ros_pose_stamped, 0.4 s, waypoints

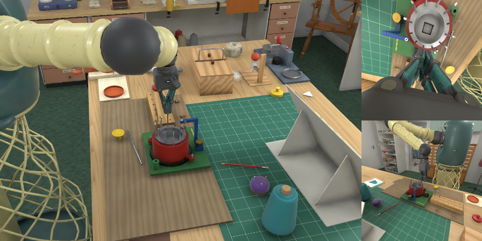R 593 -240 190, 0 0 -100, -99 17 0, 2. Base. Camera 218 -1276 919, 31 75 -58, 92 -38 0
pose: {position: {x: 0.5933, y: -0.2399, z: 0.1903}, orientation: {x: -0.644, y: 0.765, z: 0.000, w: 0.001}}
gripper: {position: 0.0018}
base: {forward: 0.0000, left: 0.0000, turn_left: 0.000}

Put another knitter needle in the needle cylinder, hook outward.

pose: {position: {x: 0.5926, y: -0.2404, z: 0.1700}, orientation: {x: -0.644, y: 0.765, z: 0.000, w: 0.001}}
gripper: {position: 0.0000}
base: {forward: 0.0000, left: 0.0001, turn_left: 0.000}
